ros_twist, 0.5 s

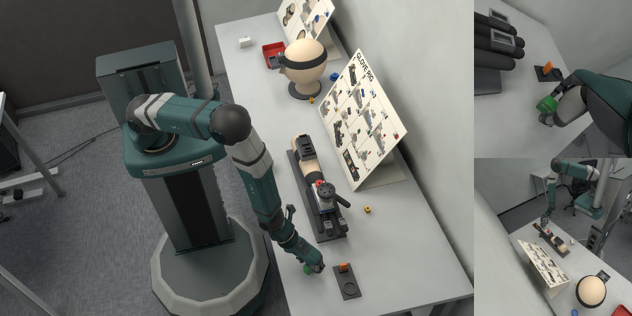R 420 369 32, -2 2 -100, 75 66 0, 28, tips 15 17 124, 15 76 126, 7 44 74. Base. Camera 1042 199 1383, -63 2 -78, 18 97 -13

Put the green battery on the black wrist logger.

twist: {linear: {x: 0.001, y: -0.004, z: -0.002}, angular: {x: 0.12, y: 0.09, z: -0.22}}
gripper: {position: 0.028}
thumb: {thumb_x: 0.000, thumb_y: 0.000, thumb_z: 0.000}
index: {index_x: 0.000, index_y: 0.000, index_z: 0.000}
middle: {middle_x: 0.000, middle_y: 0.000, middle_z: 0.000}
cmd_vel: {linear: {x: 0.000, y: 0.000}, angular: {z: 0.000}}
